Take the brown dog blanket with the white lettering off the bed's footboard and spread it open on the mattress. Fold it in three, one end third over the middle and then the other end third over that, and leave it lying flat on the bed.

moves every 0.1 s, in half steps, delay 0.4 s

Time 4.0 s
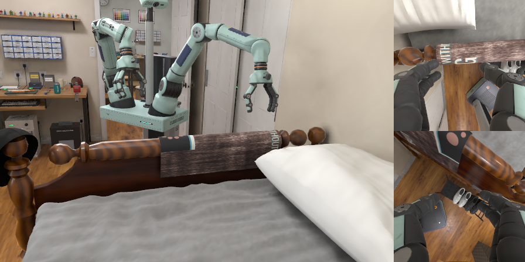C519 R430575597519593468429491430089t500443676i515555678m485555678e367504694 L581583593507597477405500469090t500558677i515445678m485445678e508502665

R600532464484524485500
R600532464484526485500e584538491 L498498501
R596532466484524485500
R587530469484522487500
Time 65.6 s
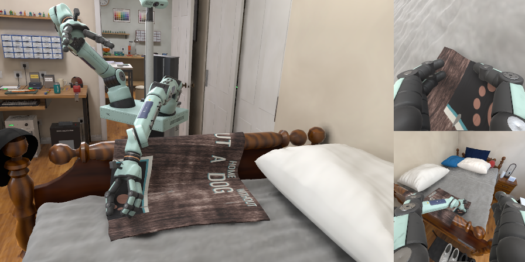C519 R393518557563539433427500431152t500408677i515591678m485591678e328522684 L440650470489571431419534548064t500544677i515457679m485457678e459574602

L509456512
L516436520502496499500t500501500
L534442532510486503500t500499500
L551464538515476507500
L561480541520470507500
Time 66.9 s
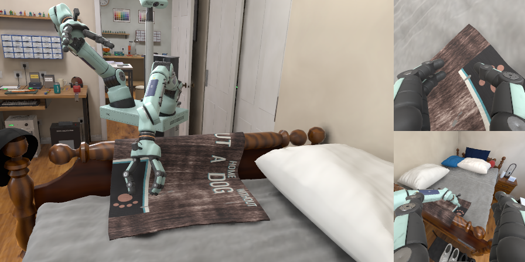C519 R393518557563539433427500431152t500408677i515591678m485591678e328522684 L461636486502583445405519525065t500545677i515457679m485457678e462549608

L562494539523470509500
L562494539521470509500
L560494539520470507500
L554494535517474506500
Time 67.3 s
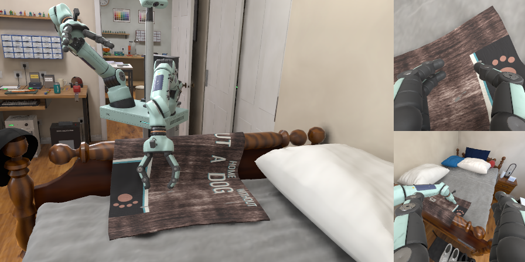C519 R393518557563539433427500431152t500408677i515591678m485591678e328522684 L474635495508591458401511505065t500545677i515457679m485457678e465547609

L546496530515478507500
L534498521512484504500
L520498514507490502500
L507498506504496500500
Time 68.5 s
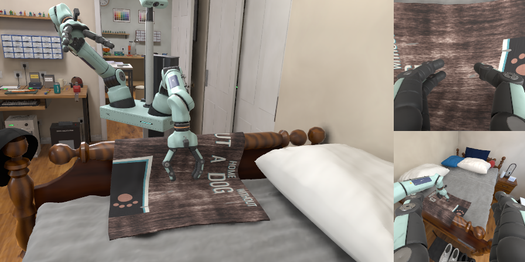C519 R393518557563539433427500431152t500408677i515591678m485591678e328522684 L495633509509598485404504471065t500545677i515457679m485457678e474554607

L500552500
L500544500
L500536500
L499524498497500499500
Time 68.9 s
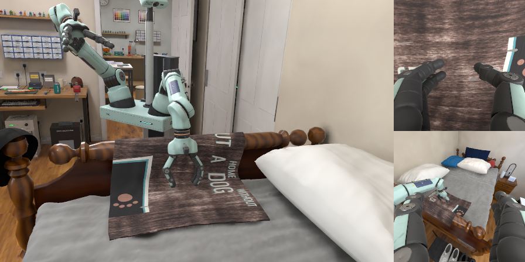C519 R393518557563539433427500431152t500408677i515591678m485591678e328522684 L495642509508599485404504472065t500545677i515457679m485457678e474558606

L502512493
L506502481492500497500
L511502468485500493500t500500499
L515502456479502491500
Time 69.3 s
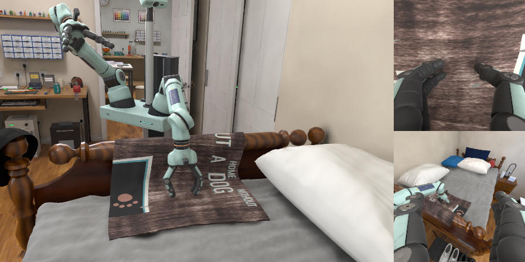C519 R393518557563539433427500431152t500408677i515591678m485591678e328522684 L495652509508599486404504471065t500545677i515457679m485457678e475565604

L519502448476502488500
L522504445476502488500
L519502450477504490500
L517502461482502492500
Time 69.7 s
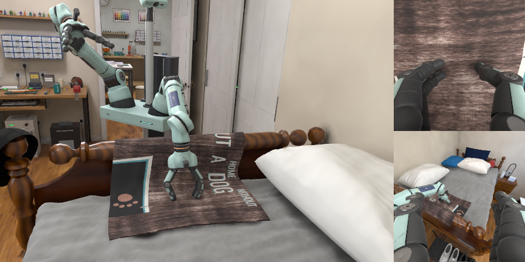C519 R393518557563539433427500431152t500408677i515591678m485591678e328522684 L496653505511597480404505471065t500544677i515457679m485457678e474565604

L510502475487502494500
L505504485
hold
hold
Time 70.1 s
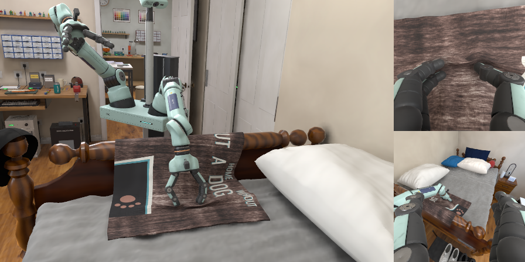C519 R393518557563539433427500431152t500408677i515591678m485591678e328522684 L500653494517592465404508472065t500544676i515457679m485457678e474568604

Lt500501501
hold
hold
hold
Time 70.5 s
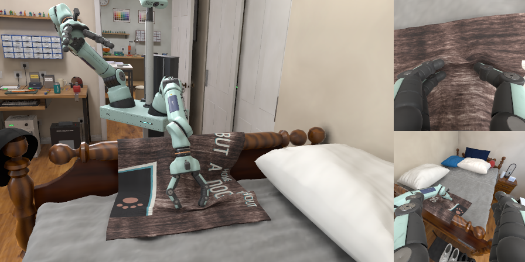C519 R393518557563539433427500431152t500408677i515591678m485591678e328522684 L502653491519589460404508473065t500544676i515457679m485457678e474569603

hold
hold
hold
hold
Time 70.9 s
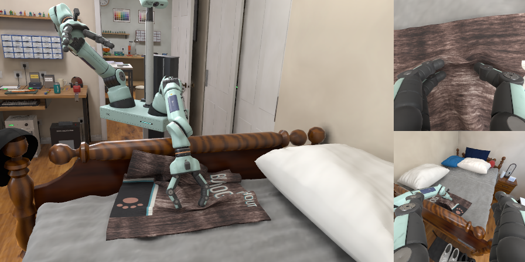C519 R393518557563539433427500431152t500408677i515591678m485591678e328522684 L502653491519589459404508473065t500544677i515457679m485457678e474569603

hold
hold
Lt500502500
hold
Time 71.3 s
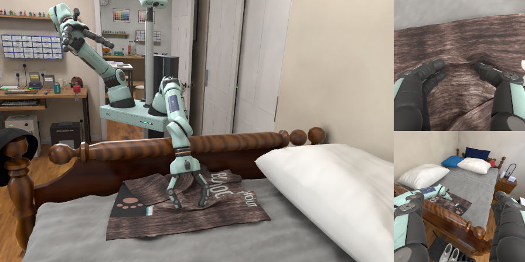C519 R393518557563539433427500431152t500408677i515591678m485591678e328522684 L502653491519589459404508473065t500544677i515457679m485457678e474568603

L499504503
L495502510504498500500
L491502523510498505500
L485502538515498507500
L485502544518498508500
L486502542518498508500
L490500530515498505500
L494496517t500500501
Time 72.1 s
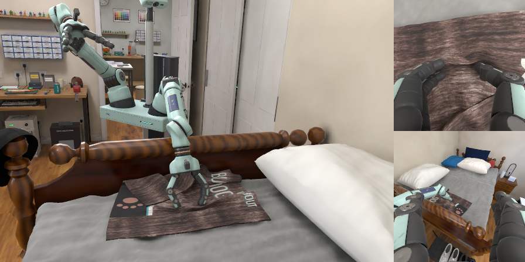C519 R393518557563539433427500431152t500408677i515591678m485591678e328522684 L501653492518591462404508472065t500545677i515457679m485457678e474567604

L495482510505500502500
L497462510t500499500
L501442513505500502500
L503428518508500503500
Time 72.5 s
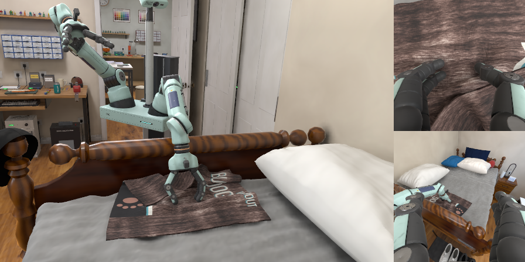C519 R393518557563539433427500431152t500408677i515591678m485591678e328522684 L498653500514595473404506472066t500546677i515457679m485457678e474564604

L512416521506500504500
L526414529506500504500e525448520
L538414537506500504500
L545414539506500504500
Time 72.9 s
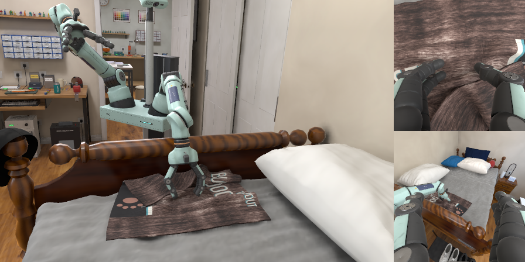C519 R393518557563539433427500431152t500408677i515591678m485591678e328522684 L497646503513596476404505472065t500545677i515457679m485457678e474559605

L545414539504500505500
L547416538504500505500
L544422537504502505500
L539432530504502505500
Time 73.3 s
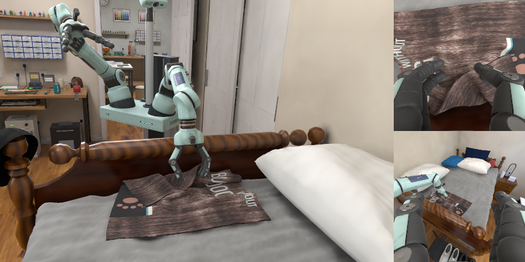C519 R393518557563539433427500431152t500408677i515591678m485591678e328523684 L502628509510597479404504472065t500545677i515457679m485457678e478548610

L528450523503500503500
L519468516
L510482509503500501500
hold
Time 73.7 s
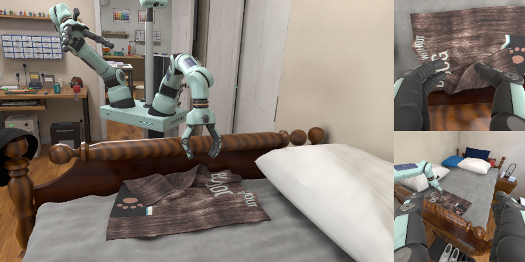C519 R393518557563539433427500431152t500408677i515591678m485591678e328523684 L512610517506598481404501473065t500545677i515457679m485457678e484538615

hold
hold
hold
L490504497499504498500
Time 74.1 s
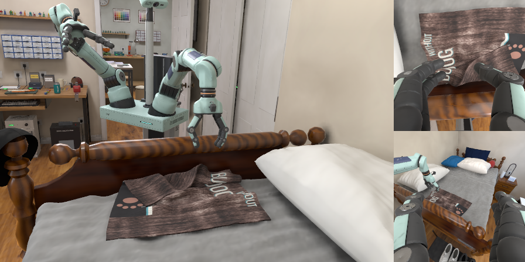C519 R393518557563539433427500431152t500408677i515591678m485591678e328523684 L516602521505598483404500473065t500545677i515457679m485457678e487536617

L477510491497508499500
L458518484497514497500
L442528477494520496500
L426538468492526495500
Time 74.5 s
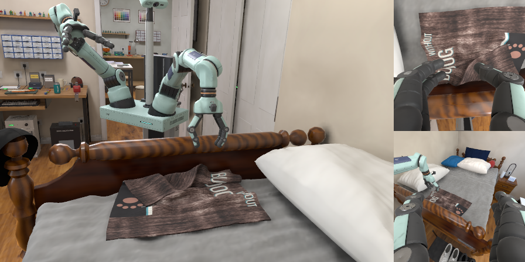C519 R393518557563539433427500431152t500408677i515591678m485591678e328523684 L516602521504599483404500473065t500545677i515457679m485457678e487536617

L416542464492530495500
L408544462491532493500
L410544461489532494500
L410542461490532495500
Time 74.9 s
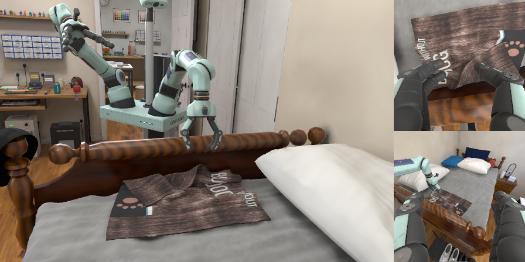C519 R393518557563539433427500431152t500408677i515591678m485591678e328523684 L508606517505598480402501483065t500545677i515457679m485457678e483535617

L410544461490532495500
L410544461489532494500
L410544461489532494500
L410542461489532494500
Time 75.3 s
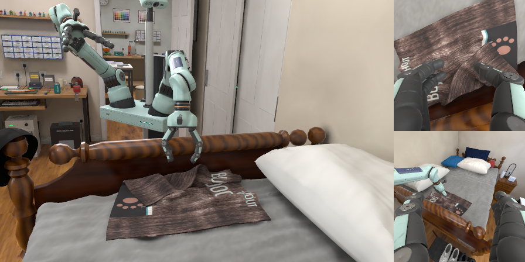C519 R393518557563539433427500431152t500408677i515591678m485591678e328523684 L490616509504596473400505505065t500545677i515457679m485457678e476536615

L413544463489532494500
L413544463490532495500
L415544462490532495500
L430542467492526495500
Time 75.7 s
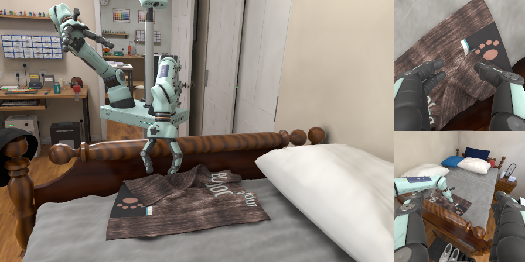C519 R393518557563539433427500431152t500408677i515591678m485591678e328523684 L470625500501594466405511528065t500545677i515457679m485457678e468542611

L446542476494520496500
L466540485496512500500
L482542492496506501500
L494542496
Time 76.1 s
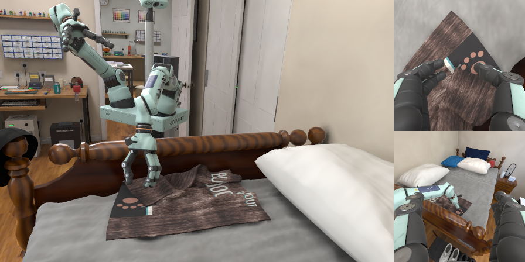C519 R393518557563539433427500431152t500408677i515591678m485591678e328523684 L452634492496592460415518549065t500545677i515457679m485457678e461553607

L497542499
L500536500
L500526500
L496512495496500500500
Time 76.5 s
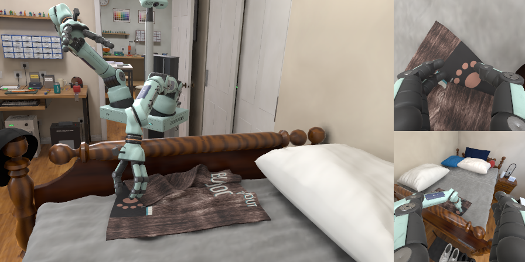C519 R393518557563539433427500431152t500408677i515591678m485591678e328523684 L443643488494591458420521557065t500545677i515457679m485457678e457563604

L489504487492502501500
L479504474487502501500
L471504464482502503500
L465504458476504505500
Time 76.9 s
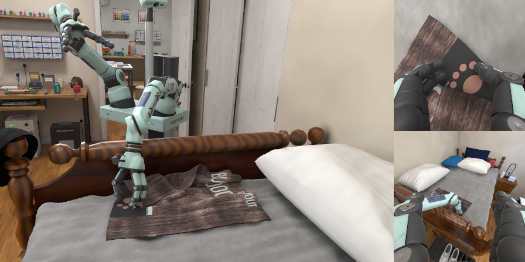C519 R393518556563539433427500431152t500408677i515591678m485591678e328523684 L443651488493590458421521557065t500545677i515457679m485457678e457567604

L464504456474504504500
L465504458474502504500t500502500
L466504462475502503500
L474504471480502503500
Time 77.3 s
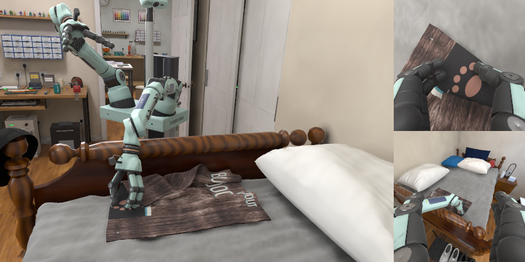C519 R393518557563539433427500431152t500408677i515591678m485591678e328523684 L439651483492586450421525556064t500543676i515457679m485457678e456569603

L484504480486500503500t500504501
L492504490
Lt500504501
L497506497t500504501
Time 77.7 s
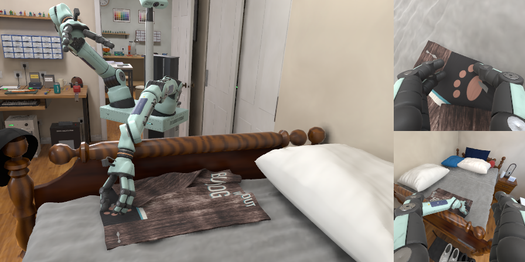C519 R393518557563539433427500431152t500408677i515591678m485591678e328523684 L433650475488576436422532554063t500542676i515457679m485457678e454572603

Lt500504501
Lt500505501
L497504499
L497496499
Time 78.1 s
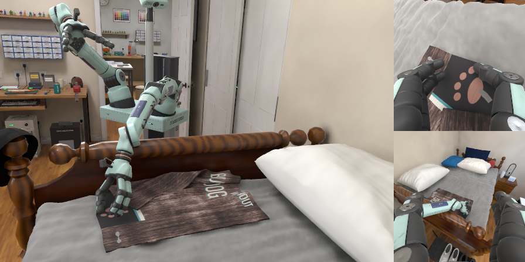C519 R393518557563539433427500431152t500408677i515591678m485591678e328523684 L431650472486572432422534552064t500543676i515457679m485457678e454574603

L497482499
L503458501500498500500
L513438506503494501500t500499500
L541446517508484505500t500497500
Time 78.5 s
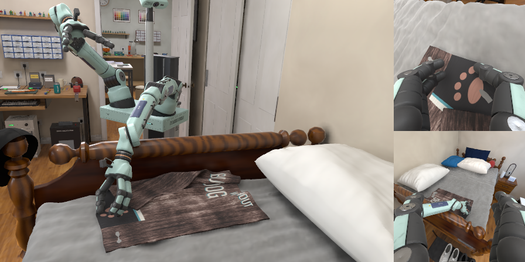C519 R393518557563539433427500431152t500408677i515591678m485591678e328523684 L431650472486572432422534552064t500544677i515457679m485457678e454574603

L568466526514476508500
R500500500 L582482529517470511500
L582486531517468511500
L580488531517470511500
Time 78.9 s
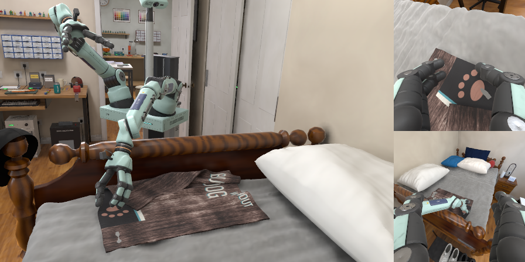C519 R393518557563539433427500431152t500408677i515591678m485591678e328523684 L432641473488573433420533550068t500547677i515457679m485457678e454567604

L580488531517470511500
R500500500 L584488530517470511500
L584488530517468511500
L580488530518468513500
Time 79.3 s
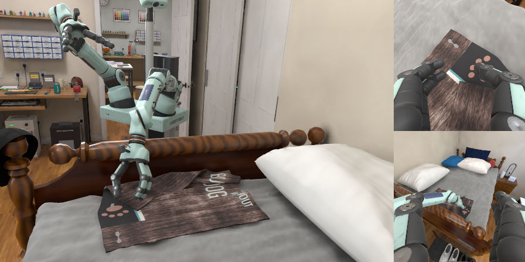C519 R393518557563539433427500431152t500408677i515591678m485591678e328523684 L449637479496580440408521534065t500545677i515457679m485457678e458557606

L580488530517470511500
L584490530515470511500
L588490529515470511500
L595496526511468511500
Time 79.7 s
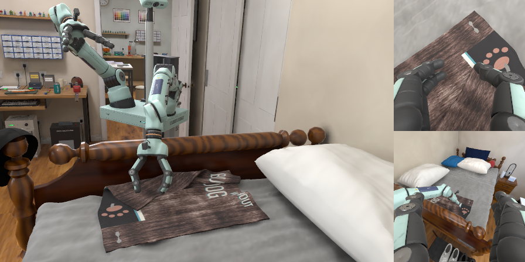C519 R393518557563539433427500431152t500408677i515591678m485591678e328523684 L467635486501586449401510514065t500545677i515457679m485457678e464552607

L598500522505468509500
L601504519500468506500e548496507
L603506517496468506500
L604508516493468505500
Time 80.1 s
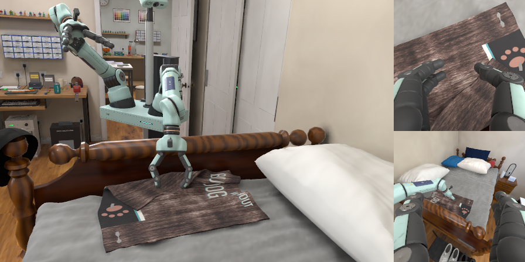C519 R393518557563539433427500431152t500408677i515591678m485591678e328523684 L486633492504591459400500492065t500545677i515457679m485457678e471552607

L604510514493468505500
L603508512493470505500
L603508512493470505500
L605508511493470505500
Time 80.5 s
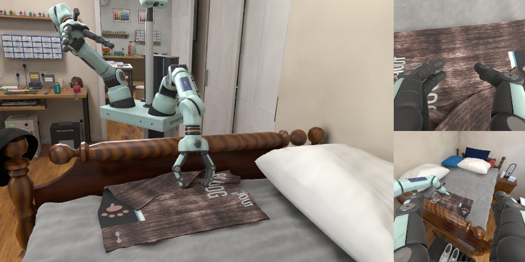C519 R393518557563539433427500431152t500408677i515591678m485591678e328522684 L508634496508591460405495468065t500545677i515457679m485457678e481552609

L601510513493470505500
L586514512493474505500
L567518509494480502500
L545528504496486501500
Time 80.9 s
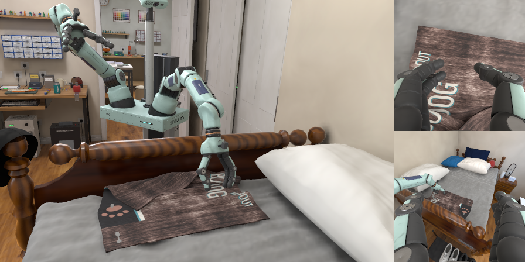C519 R393518557563539433427500431152t500408677i515591678m485591678e328522684 L530636499514590458415489448065t500545677i515457679m485457678e490554610

L522536502498492501500
L509542501
L502540499
L500536500
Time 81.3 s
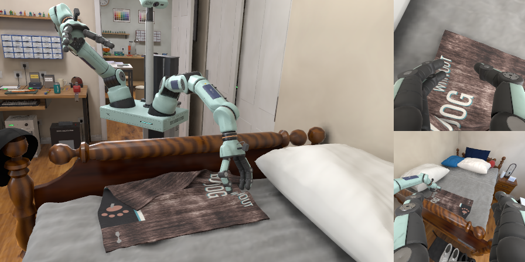C519 R393518557563539433427500431152t500408677i515591678m485591678e328522684 L547639501519589458426484435065t500545677i515457679m485457678e498560611

L502526499
L507514497497500497500
L518502491492498495500t500500499
L532502483486496492500
